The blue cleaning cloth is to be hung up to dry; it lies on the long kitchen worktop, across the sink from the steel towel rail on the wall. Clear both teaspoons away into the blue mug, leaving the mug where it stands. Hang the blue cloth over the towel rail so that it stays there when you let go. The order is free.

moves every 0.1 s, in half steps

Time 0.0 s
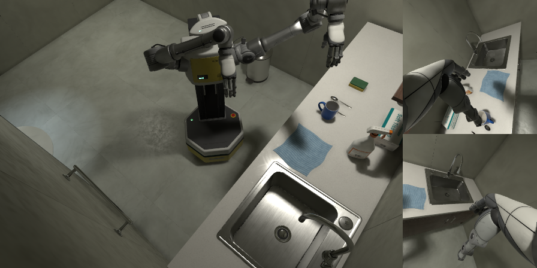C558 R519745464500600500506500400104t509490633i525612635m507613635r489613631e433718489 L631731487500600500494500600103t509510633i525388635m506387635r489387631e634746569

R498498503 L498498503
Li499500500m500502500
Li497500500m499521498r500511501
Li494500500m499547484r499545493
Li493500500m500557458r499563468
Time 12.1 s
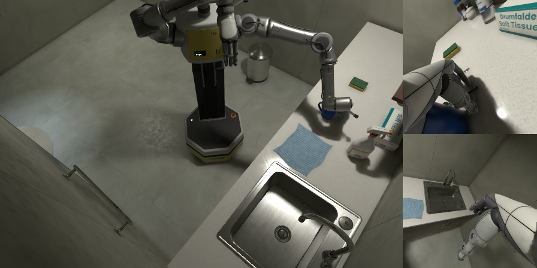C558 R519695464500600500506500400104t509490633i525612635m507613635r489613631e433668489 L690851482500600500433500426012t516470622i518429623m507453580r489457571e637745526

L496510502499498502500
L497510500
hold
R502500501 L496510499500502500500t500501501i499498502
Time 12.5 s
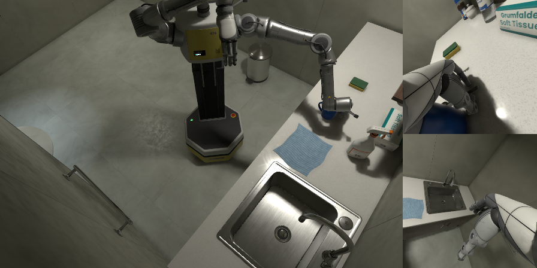C558 R518695464500600500506500400104t509490633i525612635m507613635r489613631e433668489 L690851482500600500434500425012t516470622i518429622m507453580r489457571e637746525

hold
hold
L497504500
L496500499t500500501i500499502
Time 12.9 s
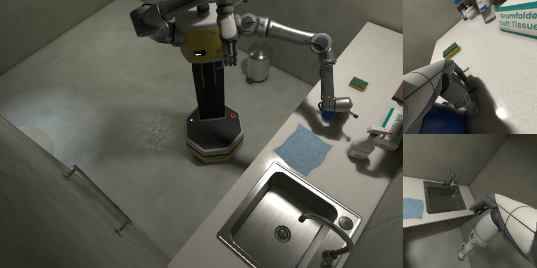C558 R519695464500600500506500400104t509490633i525612635m507613635r489613631e433668489 L690851482501600500433500426012t516470622i518429623m507453580r489457571e637746525

L496500499t500496500i500503501
Lt501495500
L496500502t501495500i501504501
Lt501495500i501504501
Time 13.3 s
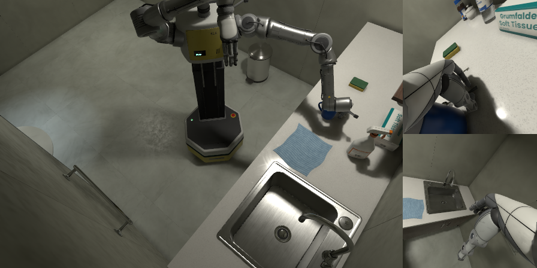C558 R519695464500600500506500400104t509490633i525612635m507613635r489613631e433668489 L690851482500600500433500426007t517465622i518431623m507453580r489457571e637746525

Lt501495500i501504500
Lt501495500i500505500
Lt501495500i500504500
Lt501495500i500504501
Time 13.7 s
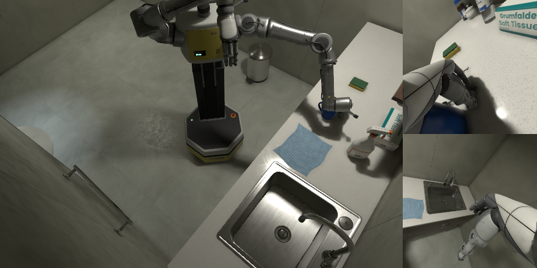C558 R519695464500600500506500400104t509490633i525612635m507613635r489613631e433668489 L690851482500600500433500426000t518459622i519436623m507453580r489457571e637746525

Lt501496500i500504501
Lt500496500i500504501
Li500504500
Lt500498499i500502499m500499500
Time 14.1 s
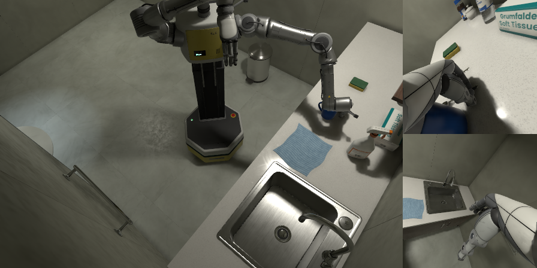C558 R519695464500600500506500400104t509490633i525612635m507613635r489613631e433668489 L690851482500600500433500426000t519456623i519438624m507454580r489457571e637746526

Lt501496498i501504498m500500497r500500497
Lm500500496
Lt501495498i501505498r500500497
Lm500500497r500500497
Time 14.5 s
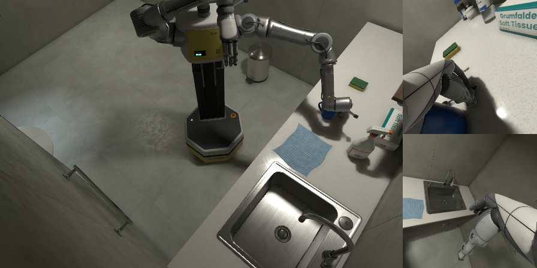C558 R519695464500600500506500400104t509490633i525612635m507613635r489613631e433668489 L690851482500600500433500426000t519456622i519438623m507453577r489457568e637746526

Lm500500497r500500497
hold
Lm500500497r500499497
Le501518506
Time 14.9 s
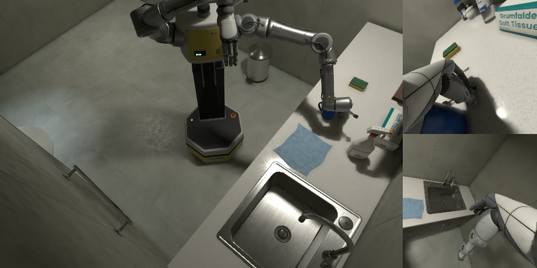C558 R519695464500600500506500400104t509490633i525612635m507613635r489613631e433668489 L690851482500600500433500426000t519456622i519438623m507453573r489456565e637746526

Lm500500497r500499498e505532516
Le507540525
Lm500499498r500499499e506546529
Le504546525
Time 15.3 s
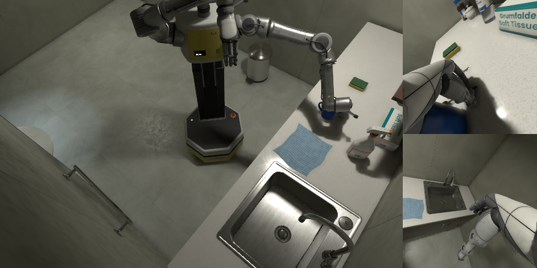C558 R519695464500600500506500400104t509490633i525612635m507613635r489613631e433668489 L690851482500600500433500426000t519456622i519438623m507453570r489455563e639752531

Le502548521
R496498502 L496500502e499552522
Le497554520
Le494556518
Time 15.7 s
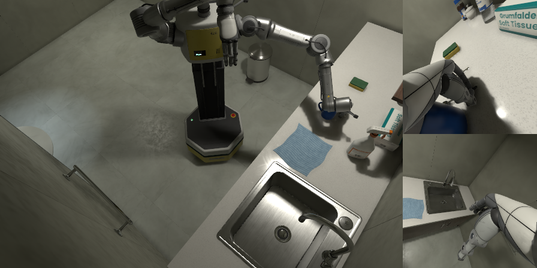C558 R519695464500600500506500400104t509490633i525612635m507613635r489613631e433668489 L690851482500600500433500426000t519456622i519438623m507452570r489455562e640760537

Le491556516
Le487562511
Le483564510
Le480566507
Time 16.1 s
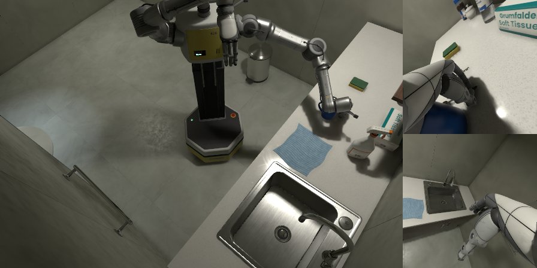C558 R519695464500600500506500400104t509490633i525612635m507613635r489613631e433668489 L690851482500600500433500426000t519456622i519438623m507452570r489455562e638771541

Le476566502
Le472566497
L498500503e469564492
Le465562487
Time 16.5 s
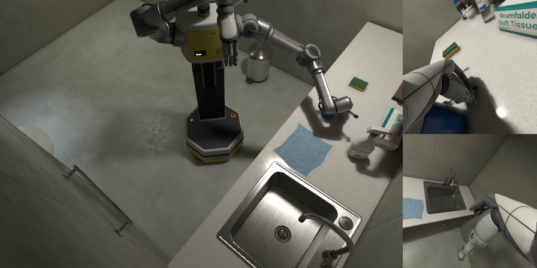C558 R519695464500600500506500400104t509490633i525612635m507613635r489613631e433668489 L690851482500600500433499426000t519456622i519439623m507452570r489455562e633784542

Le461558482
Le461554476
Le458550472
Le456546468
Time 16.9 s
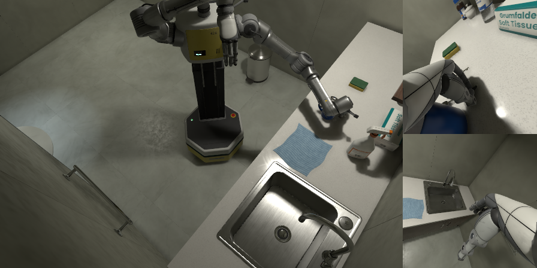C558 R519695464500600500506500400104t509490633i525612635m507613635r489613631e433668489 L690851482500600499433499426000t519456622i519439623m507452570r489455562e626795539

Le457540464
Le457534461
Le456530458
L496498502e464522461
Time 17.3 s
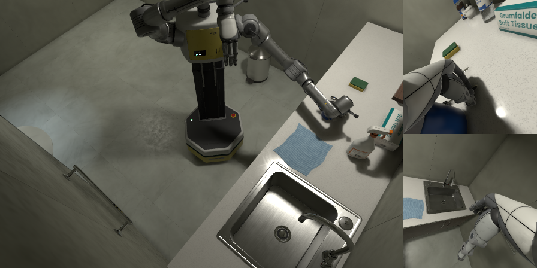C558 R519695464500600500506500400104t509490633i525612635m507613635r489613631e433668489 L690851482499600499433499426000t519456622i519439623m507452570r489455562e617803533

L496494502e479510475
L498486503
L498478503
L498464503
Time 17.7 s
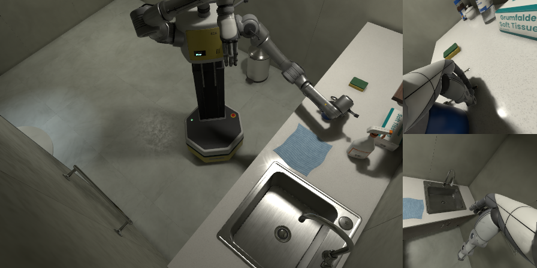C558 R519695464500600500506500400104t509490633i525612635m507613635r489613631e433668489 L690849482500600500433500426000t519455622i519439623m507452570r489455562e615804531

L499438502
L499418502
L496410502
L496410502500500500500
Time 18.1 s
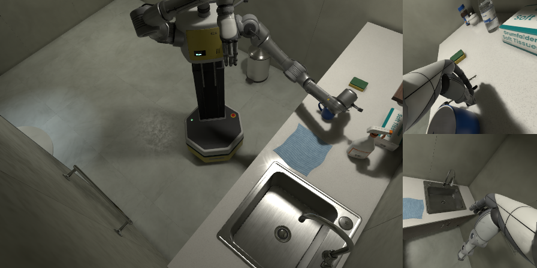C558 R519695464500600500506500400104t509490633i525612635m507613635r489613631e433668489 L690835482500600499433500426000t519455622i519439623m507452570r489455562e618801531

L496406502498500496500e497486470
L492412501493500490500e474506461
L482432501487502481500e469524482
L479448502483502473500
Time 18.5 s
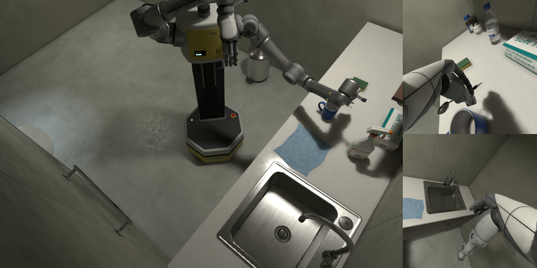C558 R519695464500600500506500400104t509490633i525612635m507613635r489613631e433668489 L689818482508599493433500426000t519455622i519439623m507452569r489455562e615803528

L478460503481502469500
L479470505481502469500
L479476505481502469500
L479478502480502470500
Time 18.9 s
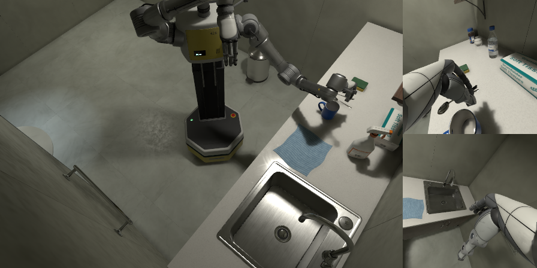C558 R519695464500600500506500400104t509490633i525612635m507613635r489613631e433668489 L686811482530593479432505427000t519455622i519439623m507452569r489455562e610811535

L478478499480502470500
L479478502480502470500
L480476503481502469500
L480478503481504469500
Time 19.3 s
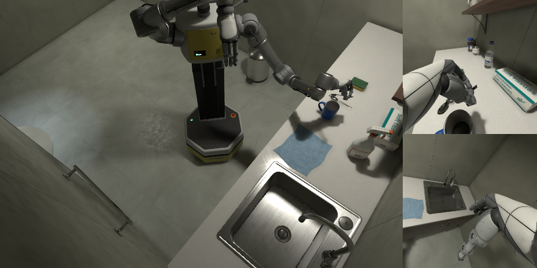C558 R519695464500600500506500400104t509490633i525612635m507613635r489613631e433668489 L683806481548581466433509427000t519455622i519439623m507452569r489455562e605818542

L480478503478504469500e482526541
L479480502478502469500e482524541
L480480503478502469500
L482480501479502467500
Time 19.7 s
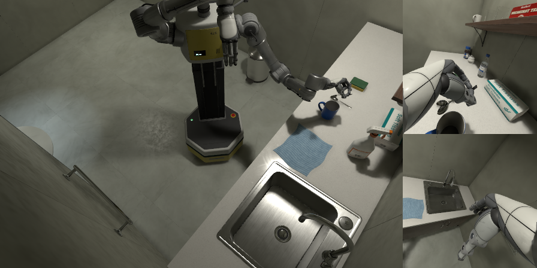C558 R519695464500600500506500400104t509490633i525612635m507613635r489613631e433668489 L679801481563562454434513426000t519455622i519439623m507452569r489455562e601823551

L482480501479502467500
L482480501481502471500
L484484501483504475500
L488488499489504482500
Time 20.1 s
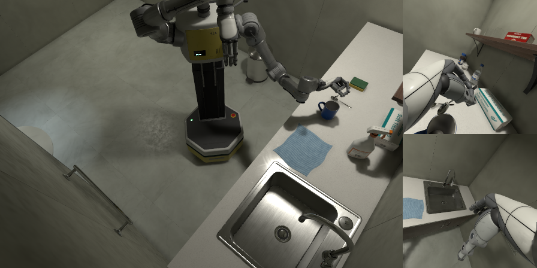C558 R519695464500600500506500400104t509490633i525612635m507613635r489613631e433668489 L677796480573542446435517426000t519455622i519439623m507452569r489455562e597826557

L493494502494502491500
L496496502497500498500
hold
hold
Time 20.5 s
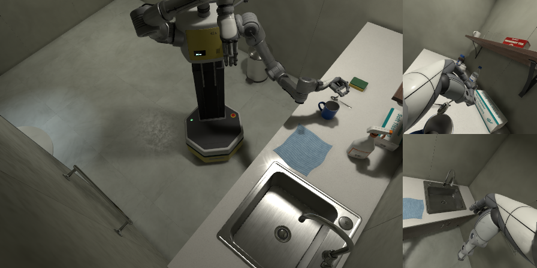C558 R519695464500600500506500400104t509490633i525612635m507613635r489613631e433668489 L676796480574537444435517426000t519455622i519439623m507452569r489455562e597827559

L492506494
L487518488e494502495
L482534484e490506497
L483548485e484510501
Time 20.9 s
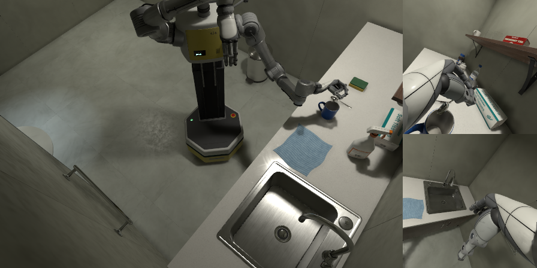C558 R519695464500600500506500400104t509490633i525612635m507613635r489613631e433668489 L674800478574537444435517425000t519455622i519439623m507452569r489455562e595827558

L489556492e481512506
L494558498e482510511
L496558502e485508514
L498554503e488506513
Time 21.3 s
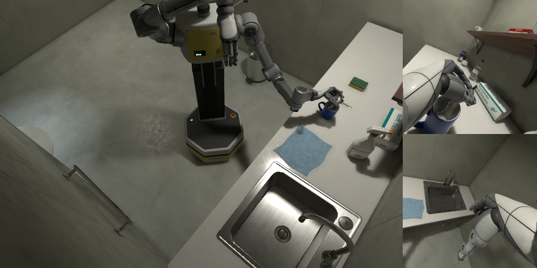C558 R519695464500600500506500400104t509490633i525612635m507613635r489613631e433668489 L673812476574537444436517425000t519455622i519439623m507452569r489455562e591830561

L498546503
L496536502
L496524502
L499516502t500496498
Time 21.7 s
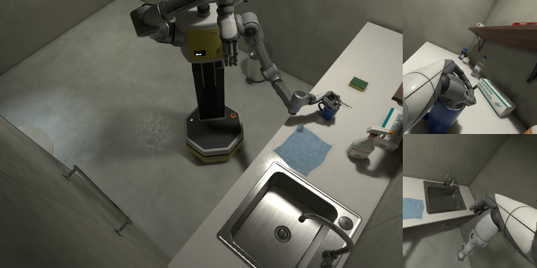C558 R519695464500600500506500400104t509490633i525612635m507613635r489613631e433668489 L673821476574537444436517425000t519455622i519439623m507452569r489455562e589831563

Lt500499499i500502499m500500502r500500502
L498500503t499506500i500498500m500500507r500501505
Lt498510500i499495500m500501509r500501506
Lt498510500i499494500r500501506
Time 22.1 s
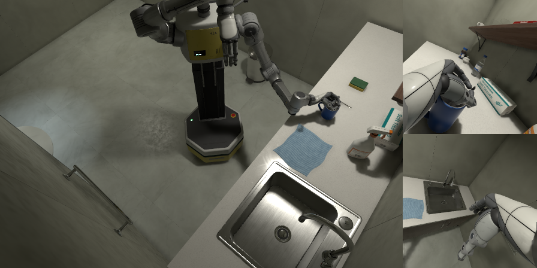C558 R519695464500600500506500400104t509490633i525612635m507613635r489613631e433668489 L673822476574537444435517426000t518460622i519437623m507453576r489456567e589831563

Lm500501504r500501504
Lt500502500i500499500m500500502
hold
hold
L492482507
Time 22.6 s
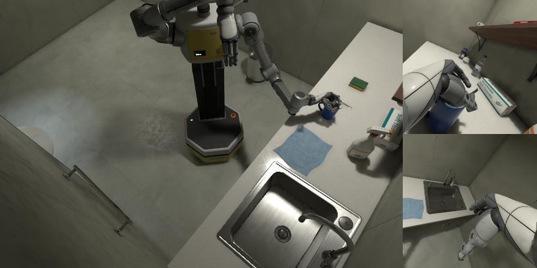C558 R519695464500600500506500400104t509490633i525612635m507613635r489613631e433668489 L673822476574537444435517426006t517466622i518433623m507453580r489456571e589831563

L485468514
L480452520
L481446526502498504500e506498502
L496452526509498514500
